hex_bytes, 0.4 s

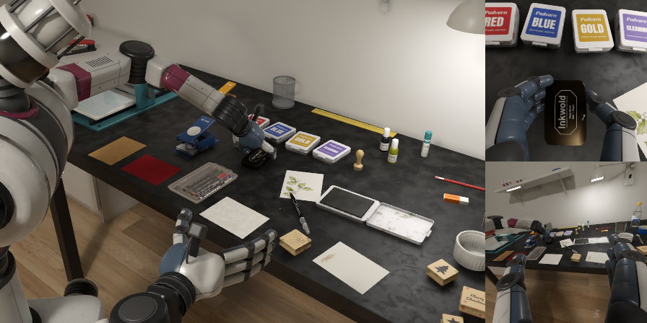R -28 521 638, 41 7 91, 90 10 -41, 126, tips 0 -75 145, 23 74 147, 0 74 147, -23 74 147. L 60 764 1314, 40 78 48, 76 1 -65, 59, tips 0 38 145, 23 -29 145, 0 -39 146, -23 -37 146. Camera 795, 0 52 85, 100 0 0

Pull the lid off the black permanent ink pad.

8008008008008008000008008008008008008008008008008008008008047FE7E08029F7806A698008328088007EF8108007FE8038007ED7FC
